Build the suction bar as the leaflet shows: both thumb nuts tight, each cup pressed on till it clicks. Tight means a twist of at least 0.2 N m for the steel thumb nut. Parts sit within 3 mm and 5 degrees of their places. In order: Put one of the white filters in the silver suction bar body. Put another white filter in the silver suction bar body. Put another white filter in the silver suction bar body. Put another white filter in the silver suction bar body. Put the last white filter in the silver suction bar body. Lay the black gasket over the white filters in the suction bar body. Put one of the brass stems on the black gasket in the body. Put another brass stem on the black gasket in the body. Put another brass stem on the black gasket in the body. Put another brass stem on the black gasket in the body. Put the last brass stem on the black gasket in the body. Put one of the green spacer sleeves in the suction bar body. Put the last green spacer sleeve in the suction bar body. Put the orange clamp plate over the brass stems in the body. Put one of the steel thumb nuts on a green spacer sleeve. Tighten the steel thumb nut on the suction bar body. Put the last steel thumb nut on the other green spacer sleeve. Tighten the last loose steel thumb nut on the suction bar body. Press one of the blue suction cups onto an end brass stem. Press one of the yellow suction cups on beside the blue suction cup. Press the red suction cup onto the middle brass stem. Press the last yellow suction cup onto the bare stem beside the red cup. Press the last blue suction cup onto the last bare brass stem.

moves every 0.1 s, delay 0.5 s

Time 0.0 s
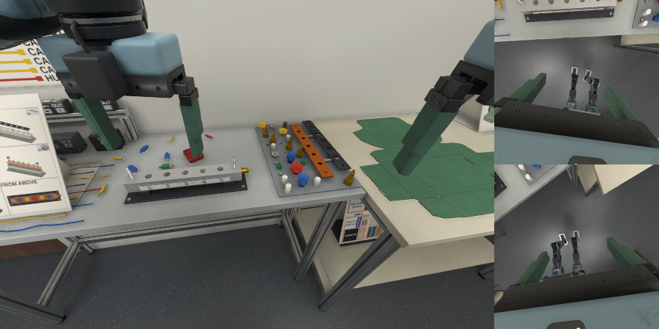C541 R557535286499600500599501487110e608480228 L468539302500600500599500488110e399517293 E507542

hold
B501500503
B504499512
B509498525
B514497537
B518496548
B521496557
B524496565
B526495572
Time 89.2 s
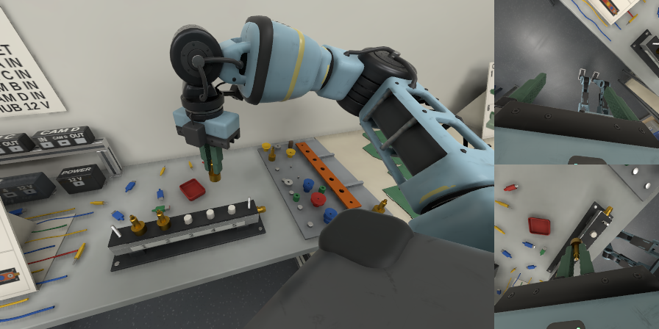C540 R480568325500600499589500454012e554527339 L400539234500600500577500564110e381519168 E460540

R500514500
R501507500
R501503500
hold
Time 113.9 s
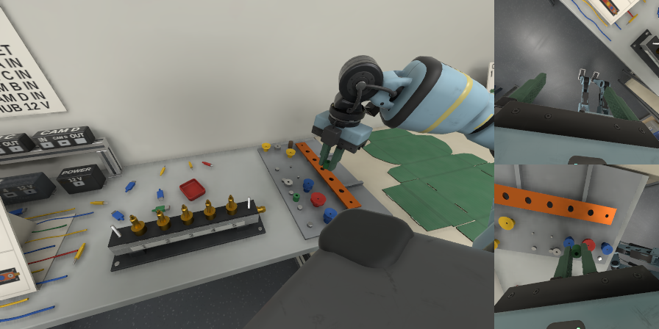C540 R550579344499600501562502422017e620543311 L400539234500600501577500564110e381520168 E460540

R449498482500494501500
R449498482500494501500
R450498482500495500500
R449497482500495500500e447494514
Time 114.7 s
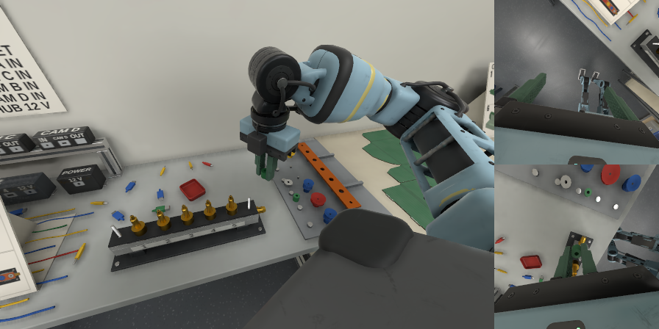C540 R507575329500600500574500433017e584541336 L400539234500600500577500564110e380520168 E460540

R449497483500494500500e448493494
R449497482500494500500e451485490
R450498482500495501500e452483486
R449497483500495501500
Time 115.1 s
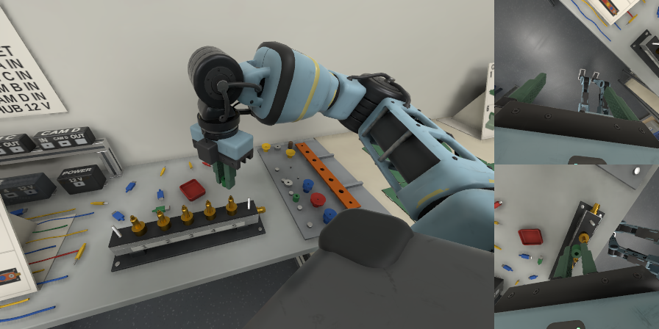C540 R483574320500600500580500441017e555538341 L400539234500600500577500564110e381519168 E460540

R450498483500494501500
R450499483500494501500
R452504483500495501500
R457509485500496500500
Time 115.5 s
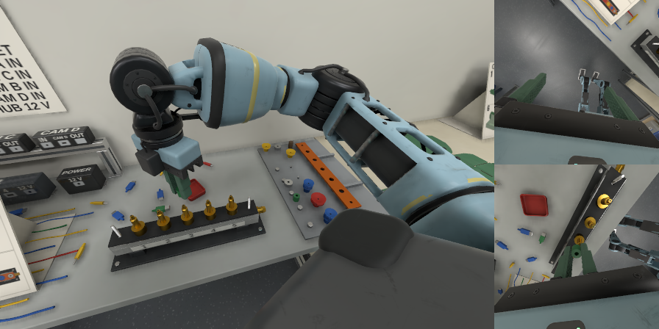C540 R464573313500600500585499447017e538534338 L400539234500600500577500564110e381519168 E460540

R472516490
R488519497
R498515501
R500508501500500501500
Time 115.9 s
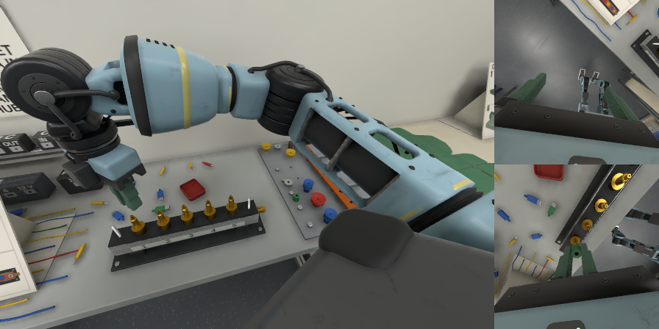C540 R442572306500600499589499454017e517531330 L400539234500600500577500564110e381519168 E460540

R501503500
hold
R500501500
hold
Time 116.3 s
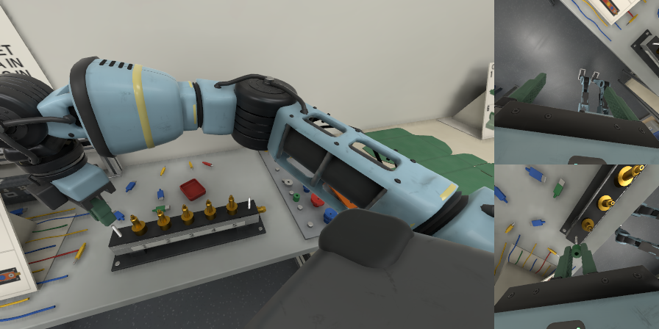C540 R432579302500600499590499456017e506534323 L400539234500600500577500564110e381519168 E460540

hold
hold
R500503500
R500507500
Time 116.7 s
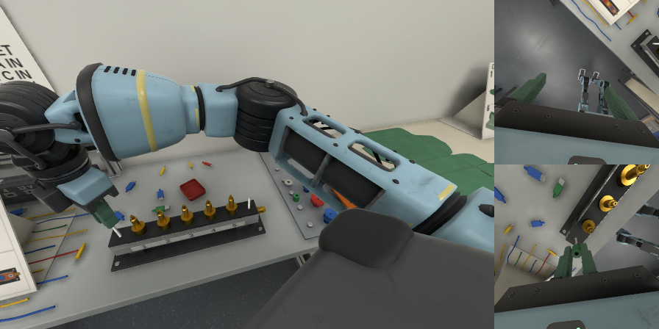C540 R432580302500600499590500456017e506535323 L400539234500600501577500564110e381519168 E460540

R500508500
R500506500
R500507500
R500509500
hold
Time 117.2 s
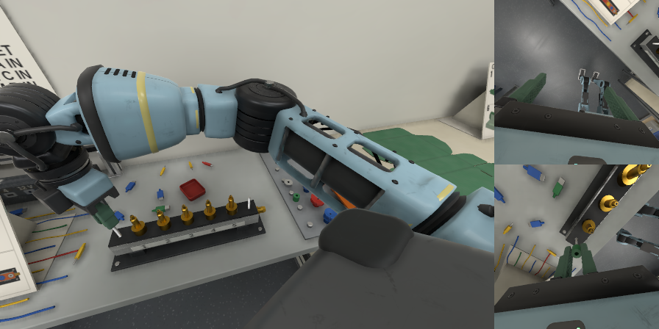C540 R432581302500600499590500456017e506536323 L400539234500600501577500564110e381519168 E460540

R500502500
hold
hold
R500509500
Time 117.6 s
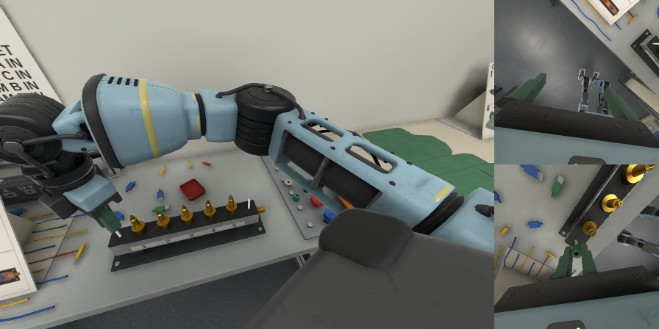C540 R432585302500600499590500456017e506538324 L400539234500600501577500564110e381519168 E460540

R500517500
R500518500
R500514500
R500508500
hold
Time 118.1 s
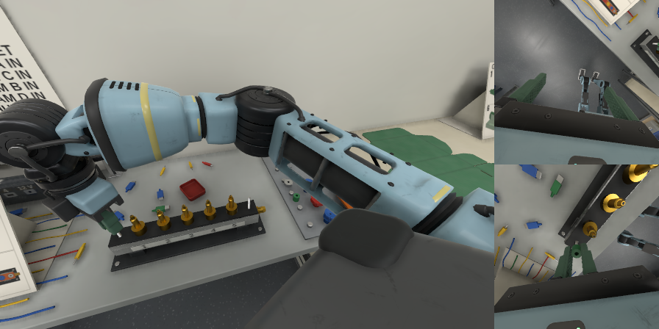C540 R432586302500600499590500456017e506538324 L400539234500600501577500564110e381519168 E460540

hold
R500501500500500499514
R500501500500500500511
R500501500
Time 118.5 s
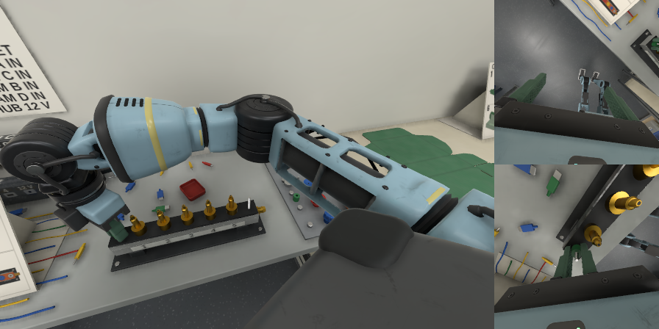C540 R432592302500600499590500456017e506542324 L400539234500600501577500564110e381519168 E460540

hold
R500492500
R500477500
R502463501501499500500
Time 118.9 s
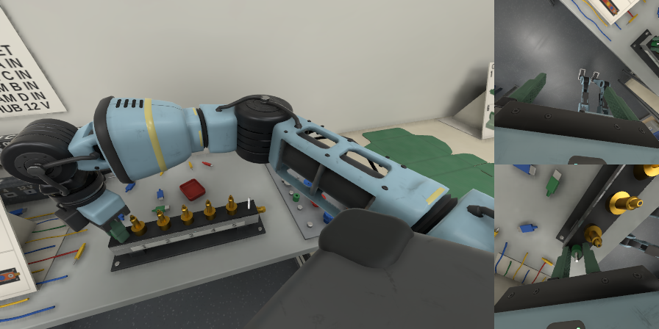C540 R432593302500600499590499456030e506542324 L400539234500600501577500564110e381519168 E460540

R506455502501498500500
R518461506500496499500
R534476513500494499500
R546491517500492500500
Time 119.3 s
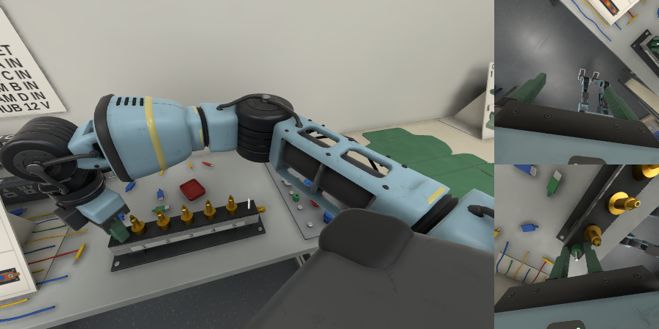C540 R432589302500600499590500456028e506540324 L400539234500600500577500564110e381519168 E460540

R551497518499492500500e547500525
R551501518499492499500e550500522
R551501518500492499500e549502518
R550502517500491499500
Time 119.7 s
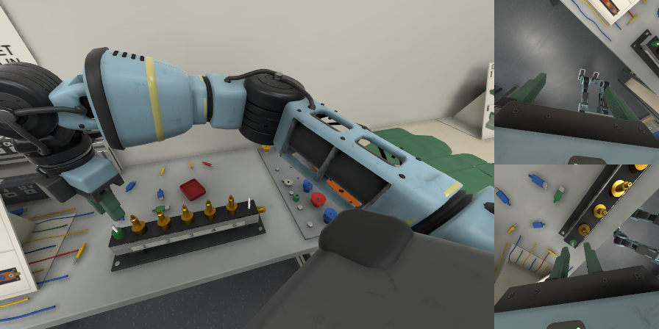C540 R438574304500600500592500460028e509533325 L400539234500600501577499564110e381519168 E460540

R551502518500491500500
R551502518500492500500
R551502518499492499500
R551502518499492499500
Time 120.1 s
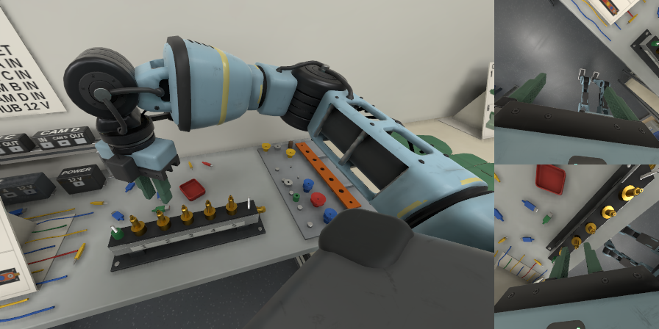C540 R462573313500600500596500473028e534533337 L400539234500600501577499564110e381519168 E460540

R550502517500492499500
R550502517500492499500e554504493
R550501518500492500500e554502488
R550502518500492500500
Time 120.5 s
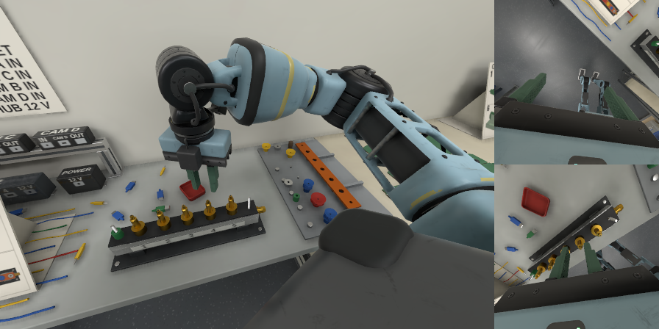C540 R481573320499600501599501484028e551535340 L400539234500600501577499564110e381519168 E460540

R550505518500491499500
R549511517500491499500
R547516517500492500500
R540526514500493500500
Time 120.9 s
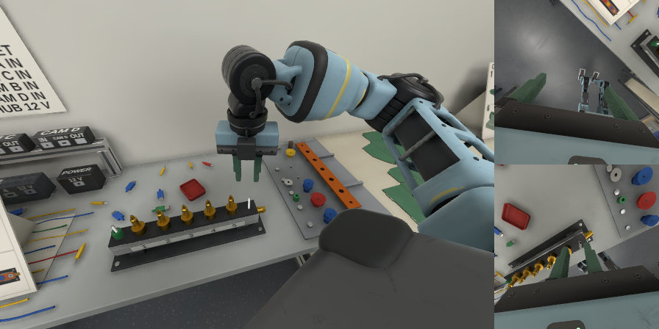C540 R505575328499600500600501498028e580539337 L400540234500600501577499564110e381519168 E460540

R529536510500495499500
R517536505500497499500
R508530502
R502520501
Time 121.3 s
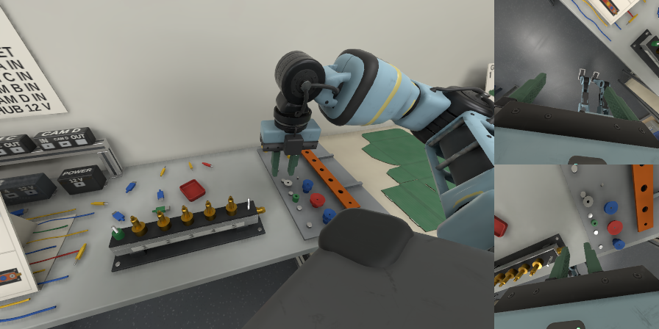C540 R526579336499600500599501510028e601543328 L400540235500600501577499564110e381520168 E460540

R500512500
R499505500
hold
hold
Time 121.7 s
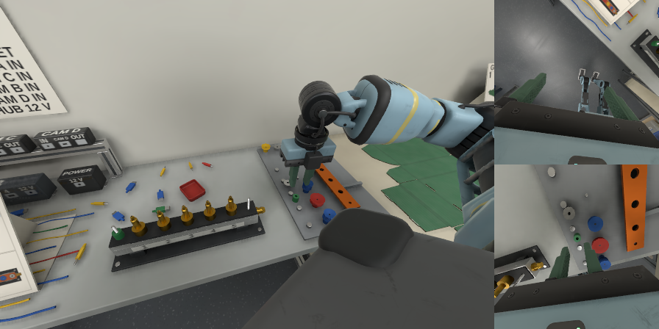C540 R534592339500600500599500516028e609545322 L400540235500600501577499564110e381520168 E460540

R500500500
hold
hold
R500511500500499501500
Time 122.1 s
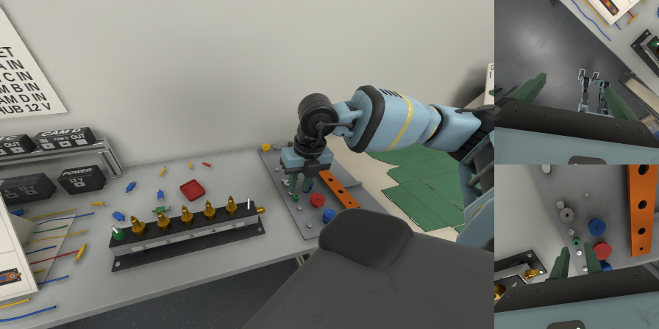C540 R534597339500600500599500516028e610546322 L400540235500600501577500564110e381520168 E460540

R500521500
R501524500
R501520500
R500512500
R499505500
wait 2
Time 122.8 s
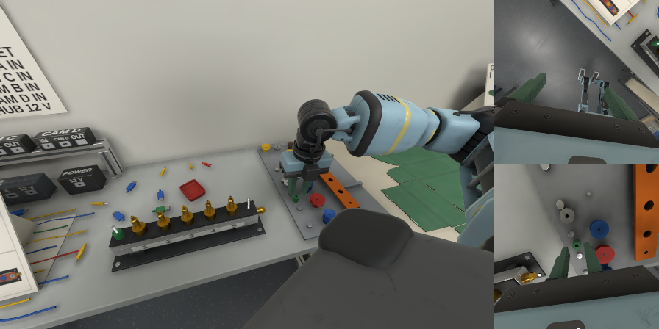C540 R534603339499600500599501516028e610547322 L400540235500600501577500564110e381520168 E460540

R501500500500500500481
hold
hold
hold
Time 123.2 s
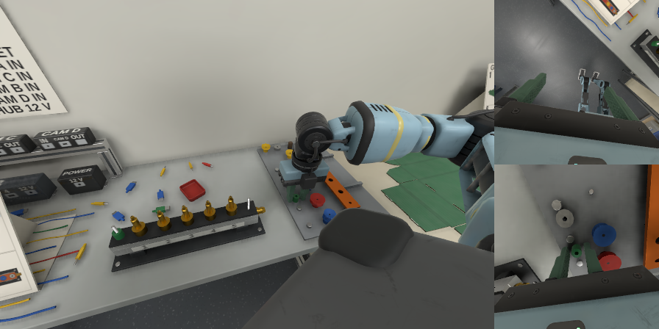C540 R534607339499600500599501516028e610548322 L400540235500600501577500564110e381520168 E460540

hold
hold
R499485500
R499470500
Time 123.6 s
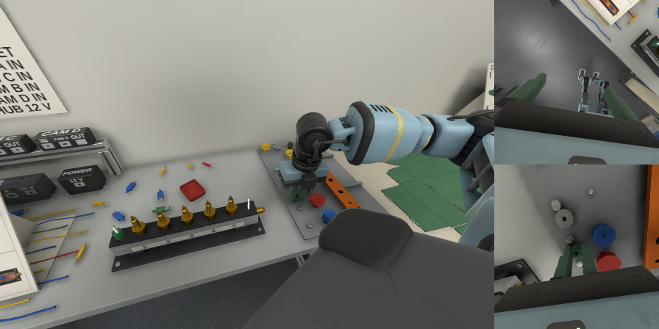C540 R535607339499600500599501516017e610547321 L400540235500600501577500564110e381520168 E460540

R499456500
R499449499500501500500
R495452497500507499500
R488461494499513499500
R478473490499517500500e478492517
R470482486500518500500e473491519
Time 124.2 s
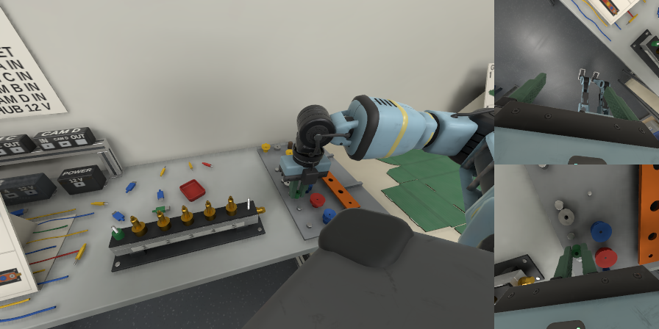C540 R534601339499600501599501516017e610547321 L400540235500600500577500564110e381520168 E460540

R467488483500519499500e467492520
R465491481499519500500e465493519
R465493482499520500500
R465495482499519500500
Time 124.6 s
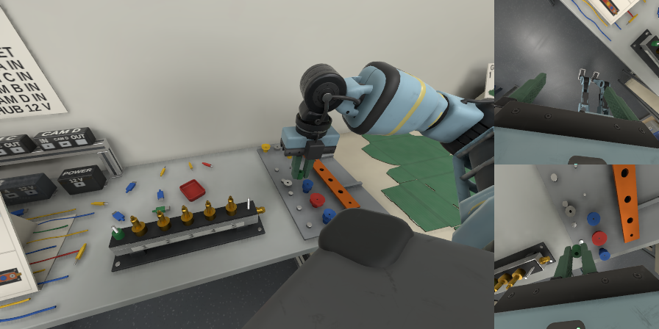C540 R532581337499600500600501507017e607544325 L400540235500600501577500564110e380520168 E460540

R464499482500517501500
R466504482500515501500
R477513487500509500500
R489518494
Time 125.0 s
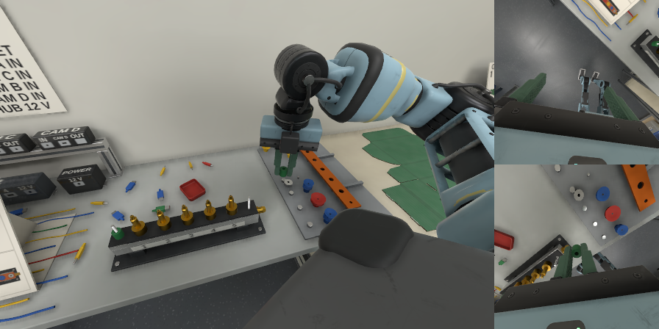C540 R517574329500600500597500475017e589539334 L400539234500600500577500564110e381519168 E460540

R497515498
R499508500
R500503500
R500502500
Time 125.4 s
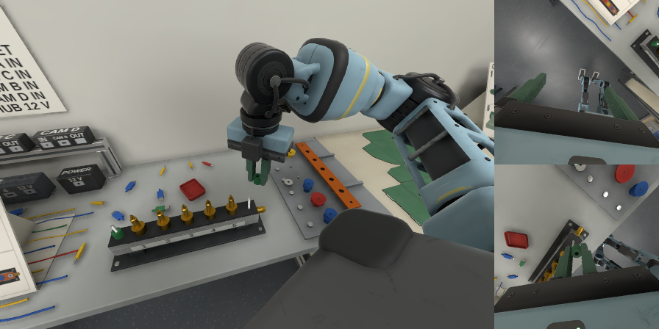C540 R504573322500600499589500455017e577537338 L400539234500600501577500564110e381519168 E460540

hold
hold
hold
R500504501
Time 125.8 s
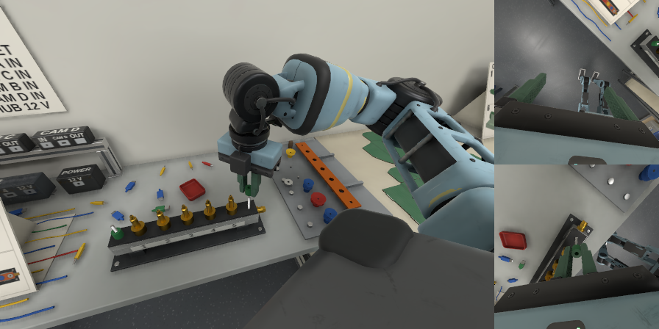C540 R501579321500600499588500452017e574540339 L400539234500600500577500564110e381519168 E460540

R500507501
R500508500
R500506500
R500507500e503499500
R500508500
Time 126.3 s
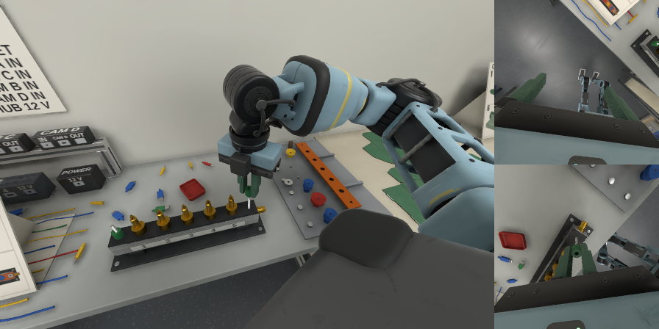C540 R501580321500600499588500453017e575540339 L400539234500600501577500564110e381519168 E460540

R500505500
R500502500
hold
hold
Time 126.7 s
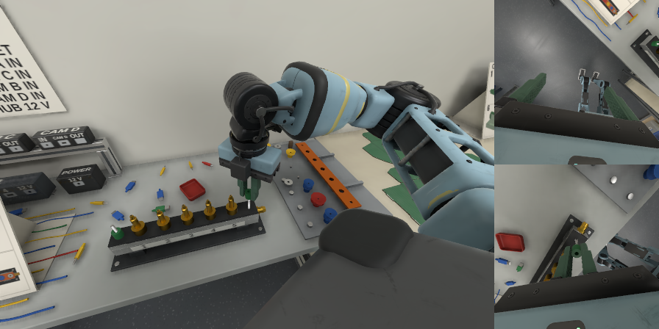C540 R501583321500600499588500452017e575541339 L400539234500600501577500564110e381519168 E460540

R500508500
R500516500
R500518500
R500514500
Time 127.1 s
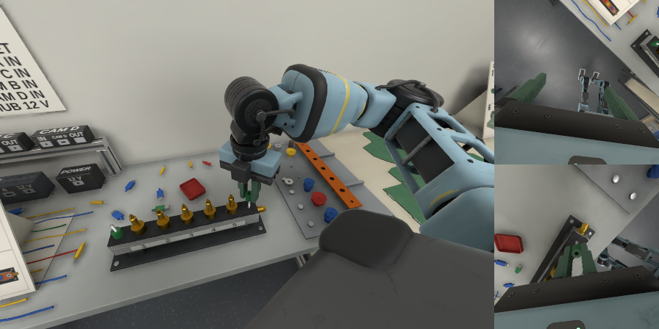C540 R501584321500600499588500452017e576541339 L400538234500600501577500564110e381519168 E460540

R501508499
hold
R500501500
hold
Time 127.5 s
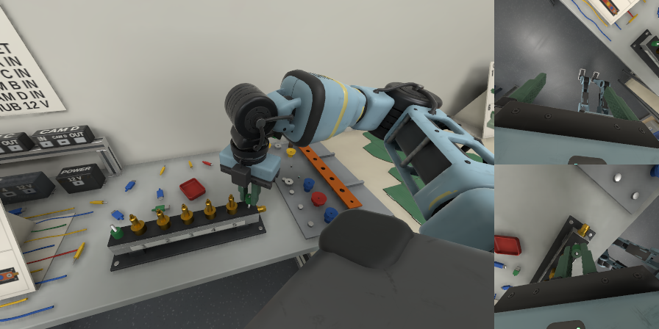C540 R501588321500600499588500452017e576542339 L400538234500600501577500564110e381519168 E460540

R500501500499500500515
R500501500500500500509
R500501500500500500500
hold
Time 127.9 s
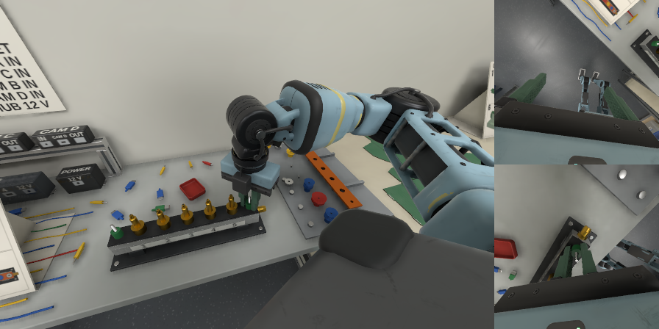C540 R501591321499600500588500452017e576544339 L400538234500600501577500564110e381519168 E460540

R500497500
R500484501
R500469501
R504458504500497500500
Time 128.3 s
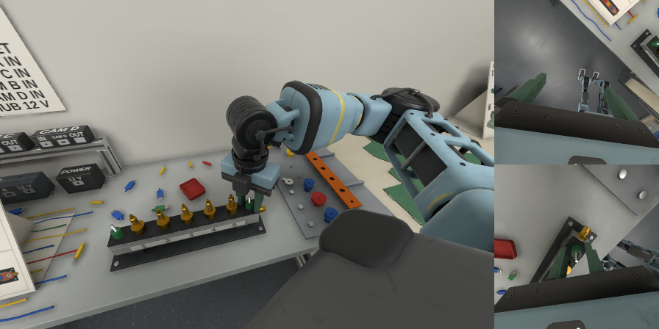C540 R501592321500600500588500453026e576544339 L400538234500600500577500564110e381519168 E460540

R512457509500494500500
R526470519500490500500e526490492
R538487529500487500500e539496487
R544497534500486500500
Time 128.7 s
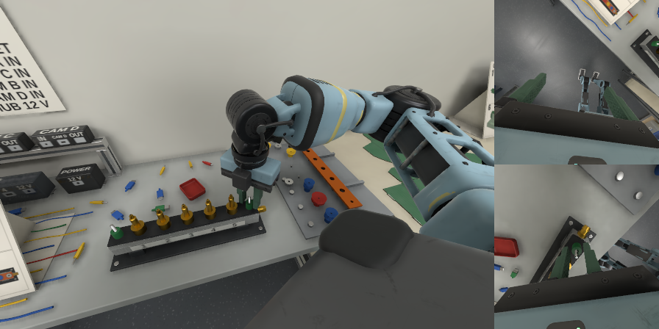C540 R501587321499600499588500453026e576543339 L400538234500600500577500564110e381519168 E460540

R544502534500486499524
R544502533500486499500
R544502533501485499500
R545502534501485500500
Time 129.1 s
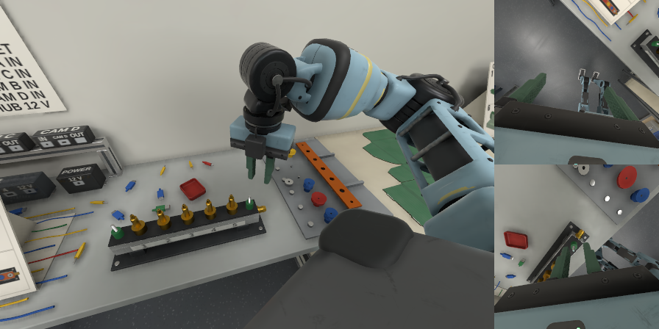C540 R511573329499600499594501465026e586538335 L400539234500600501577499564110e381519168 E460540

R544503533500486500500
R544506533500486500500
R543510532501486500500
R540518531501486500500
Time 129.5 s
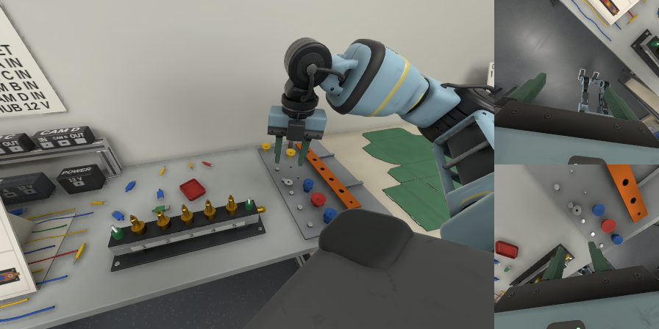C540 R530574343500600500599500486050e602541327 L400539234500600501577499564110e381519168 E460540

R536527528501486499500
R527537520500488499500
R517543512500491500500
R508537506501495500500
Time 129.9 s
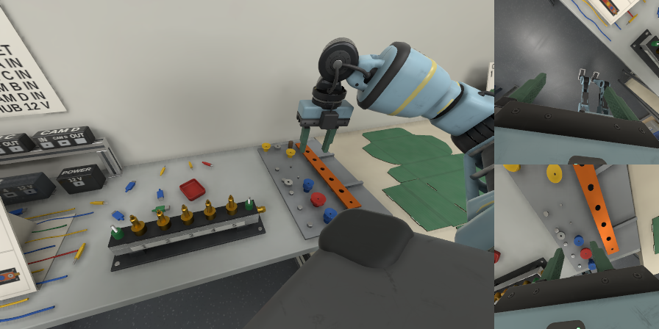C540 R549576357499600500600501507050e613543319 L400539234500600501577499564110e381519168 E460540

R503528502
R500516500
R499508499
hold
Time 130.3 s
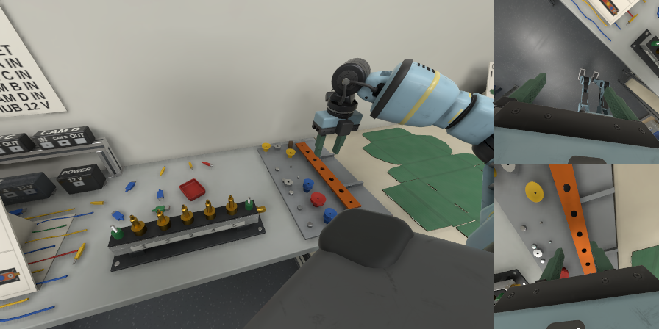C540 R560588366499600499597501522050e617544315 L400539234500600501577500564110e381519168 E460540

R500501500
hold
hold
hold
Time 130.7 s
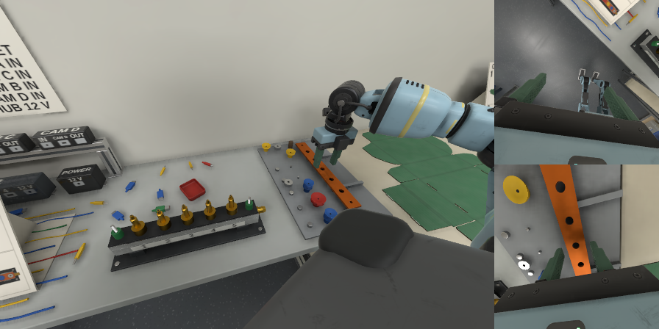C540 R562599367499600500597501525050e618545314 L400539234500600501577500564110e381519168 E460540

R499505500
R499511500
R500512500
R500510500
R500507500
R500505500
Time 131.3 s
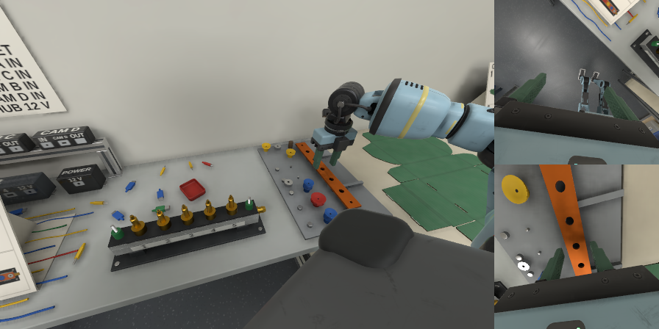C540 R562599367499600500597501525050e618545314 L400539234500600501577500564110e381519168 E460540

hold
hold
R500500500500500500480
hold
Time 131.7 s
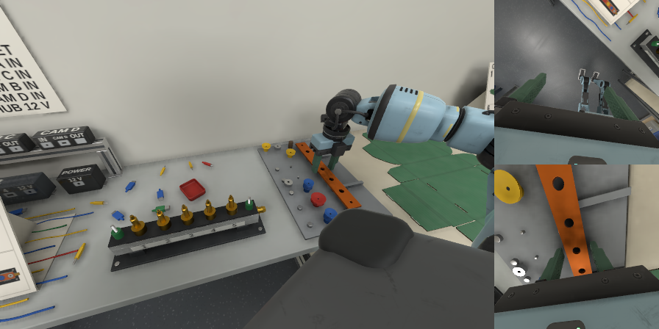C540 R561604367499600500597501525050e618545314 L400539234500600501577500564110e381519168 E460540

hold
hold
hold
hold
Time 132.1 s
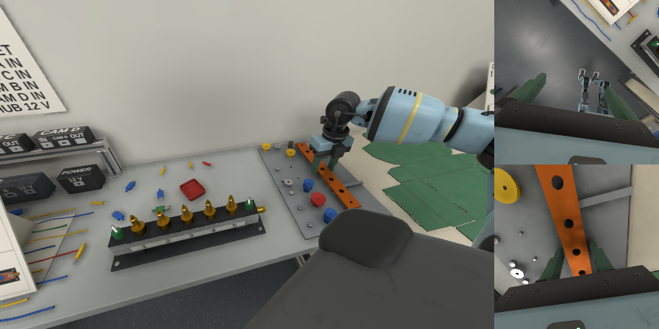C540 R561605367499600500597501525050e618545314 L400539234500600501577500564110e381519168 E460540

R500486501
R500471501
R499457500
R498450499500501500500
R495449497500504500500
R489455493500508500500
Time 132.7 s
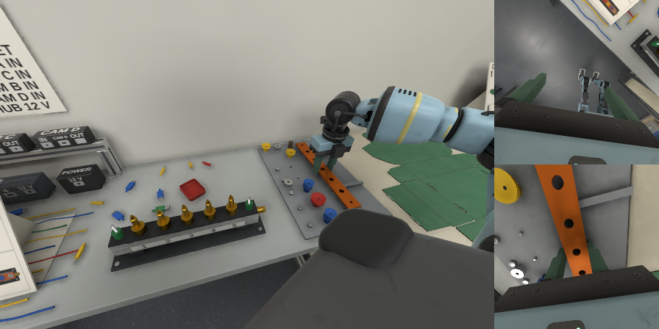C540 R561605367499600500597501525040e618545314 L400539234500600501577500564110e381519168 E460540

R478469485500513500500
R468483478500517500500
R463491474500518500500e486496512
R461495473500519500500e484495513 Le501497498
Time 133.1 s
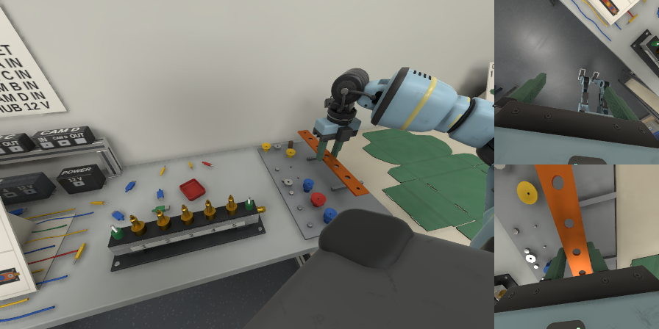C540 R561589367499600501597501525040e618544315 L400539234500600501577500564110e381519168 E460540

R461497473500519500500e482496515
R462497473499519500500e479498517
R463496473499518501500e477496517
R462497473500518501500e475495516
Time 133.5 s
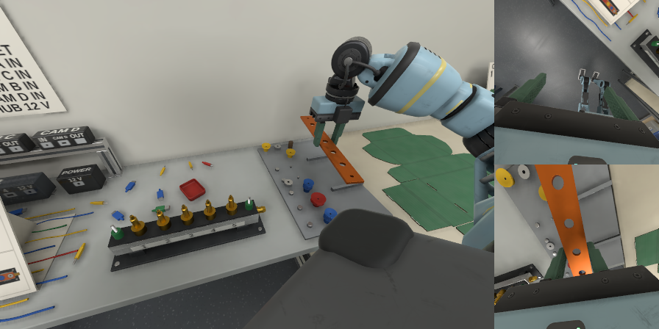C540 R551575359500600501600500503040e612543320 L400539234500600500577500564110e381519168 E460540

R462497473500519500500e472495517
R462497473500519500500e468494517
R462497473500519500500e466494516
R462497473500519500500e464494515
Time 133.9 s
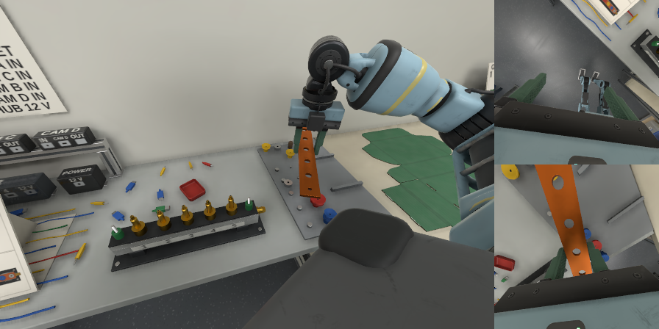C540 R536574349500600500598500478040e606542325 L400540234500600501577500564110e381519168 E460540

R462497473500518500500e462492514
R462497473500518501500
R462497473500519501500
R462497473499519501500
